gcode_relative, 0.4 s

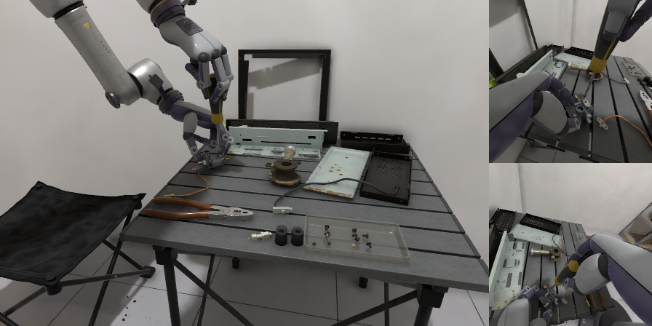R 585 20 177, 23 6 -97, 3 -100 -5, 14, tips 14 36 136, 24 69 138, 6 63 137, -11 28 71. L 602 62 23, -30 -55 -78, -88 48 1, 30, tips 18 -29 136, 24 -73 137, 5 -78 137, -11 -28 70. Camera 145 -487 320, 66 63 -40, 69 -72 -1

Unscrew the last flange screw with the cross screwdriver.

T1 G91 G1 X0.7 Y-0.8 Z0.1 A-4.7 B-1.1 C42.8 S0.0
T1 M100 (thumb) -0.8 -2.6 1.0
T1 M100 (index) 0.0 0.3 -0.7
T1 M100 (middle) 0.0 1.4 0.4
T2 G91 G1 X0.0 Y0.0 Z0.0 A0.0 B0.0 C0.0 S15.2
T2 M100 (middle) 0.0 -0.1 0.0
